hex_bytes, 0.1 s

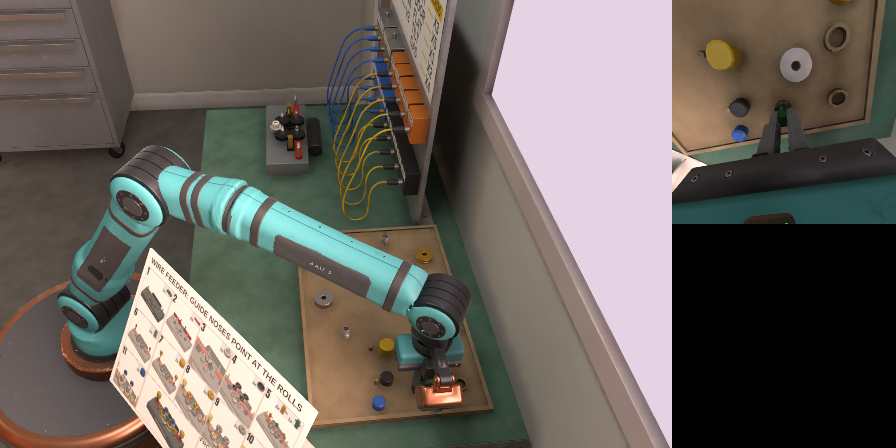R 176 971 560, -1 100 0, 99 1 10, 11. Base. Camera 1018, 1 71 70, 100 -2 0

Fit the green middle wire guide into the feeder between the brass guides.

84A7DC76F800800800FFF800800800
